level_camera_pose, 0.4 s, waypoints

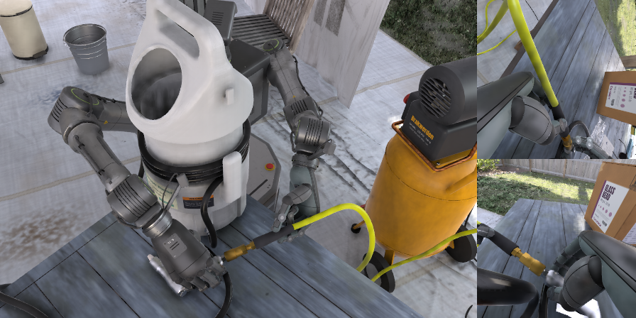R -52 824 464, 39 89 22, 51 -1 -86, 23, tips 12 31 147, 24 73 150, 5 71 149, -15 69 145, -32 69 130. L 91 784 527, -71 16 -69, -52 -77 36, 2, tips 21 -45 146, 18 -76 150, 8 -53 75, -12 -51 66, -26 -49 61. Camera 1667, 0 72 69, 100 0 0
R487706366539589522551499414023t500500500i500500500m500500500r500500500l500500500 L523696382429516431448423536002t500500500i500500500m500500500r500500500l500500500

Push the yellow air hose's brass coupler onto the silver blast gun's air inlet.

R489707367538590523552500414008t511542483i500476491m501490496r501494498 L520696381428515432449423537000t502464482i508546477l501500500
